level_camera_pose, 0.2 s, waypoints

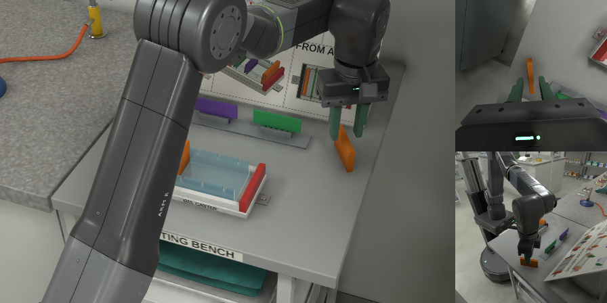R 197 751 925, 0 100 0, -98 0 -17, 32. Camera 815, -1 65 76, 100 1 0
R549688481500600500402500483032

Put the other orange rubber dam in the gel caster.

R549693481500600500402500483024
